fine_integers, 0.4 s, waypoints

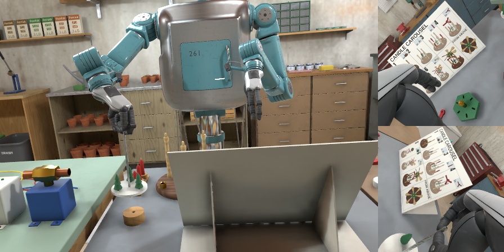R 607 -230 252, 0 -1 -100, 69 73 -1, 0, tips 18 36 106, 19 53 108, 6 44 64. L 374 143 243, 0 0 -100, -100 0 0, 96, tips 15 12 123, 21 -106 124, 4 -106 125. Base. Camera 1400 2 469, -97 -7 -25, -5 100 -8
60699,-22980,25176,11608,29190,-133,0,1750,3617,10620,1939,5288,10780,631,4437,6409,37395,14283,24261,22215,-22213,-9,9600,1516,1198,12310,2121,-10566,12424,410,-10619,12530,0,0,0

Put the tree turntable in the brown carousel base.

55119,-21468,28170,11890,29110,-37,0,1837,3921,10493,1993,4940,10584,632,4439,6398,37372,14277,24272,22217,-22214,-6,9600,1516,1194,12311,2121,-10562,12426,410,-10615,12531,0,-4,0
